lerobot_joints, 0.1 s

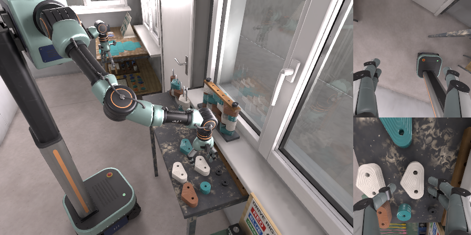R joints 1 53 59 57 -73 -5, 364 -642 55, 0 1 -100, 94 -35 0, 67, tips 0 -43 145, 12 41 147, -12 41 146. L joints 5 23 112 25 -115 99, 424 326 177, 0 0 -100, 0 -100 0, 126, tips 0 75 145, 12 -74 147, -12 -74 147. Torso joints 945. Base. Camera -112 -1030 782, 51 59 -62, 76 -65 0
{"right_j1.pos": 1.4, "right_j2.pos": 52.5, "right_j3.pos": 58.6, "right_j4.pos": 56.7, "right_j5.pos": -72.7, "right_j6.pos": -5.1, "right_grip.pos": 53, "right_thumb_x.pos": 0.0, "right_thumb_y.pos": -43.1, "right_thumb_z.pos": 145.4, "right_index_x.pos": 11.5, "right_index_y.pos": 41.4, "right_index_z.pos": 146.7, "right_middle_x.pos": -11.5, "right_middle_y.pos": 41.5, "right_middle_z.pos": 146.4, "left_j1.pos": 5.2, "left_j2.pos": 22.6, "left_j3.pos": 111.7, "left_j4.pos": 25.1, "left_j5.pos": -114.9, "left_j6.pos": 99.0, "left_grip.pos": 100, "left_thumb_x.pos": 0.0, "left_thumb_y.pos": 75.1, "left_thumb_z.pos": 145.4, "left_index_x.pos": 11.5, "left_index_y.pos": -74.1, "left_index_z.pos": 146.5, "left_middle_x.pos": -11.5, "left_middle_y.pos": -74.1, "left_middle_z.pos": 146.5, "t1.pos": 945.2, "forward.pos": 0.0, "left.pos": 0.0, "turn_left.pos": 0.0}

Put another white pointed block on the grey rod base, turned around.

{"right_j1.pos": 1.8, "right_j2.pos": 51.8, "right_j3.pos": 57.6, "right_j4.pos": 55.8, "right_j5.pos": -72.0, "right_j6.pos": -5.7, "right_grip.pos": 54, "right_thumb_x.pos": 0.0, "right_thumb_y.pos": -43.6, "right_thumb_z.pos": 145.4, "right_index_x.pos": 11.5, "right_index_y.pos": 41.7, "right_index_z.pos": 146.7, "right_middle_x.pos": -11.5, "right_middle_y.pos": 41.8, "right_middle_z.pos": 146.4, "left_j1.pos": 5.1, "left_j2.pos": 22.7, "left_j3.pos": 111.8, "left_j4.pos": 25.1, "left_j5.pos": -114.9, "left_j6.pos": 99.1, "left_grip.pos": 100, "left_thumb_x.pos": 0.0, "left_thumb_y.pos": 75.1, "left_thumb_z.pos": 145.4, "left_index_x.pos": 11.5, "left_index_y.pos": -74.1, "left_index_z.pos": 146.5, "left_middle_x.pos": -11.5, "left_middle_y.pos": -74.1, "left_middle_z.pos": 146.5, "t1.pos": 945.2, "forward.pos": 0.0, "left.pos": 0.1, "turn_left.pos": 0.0}
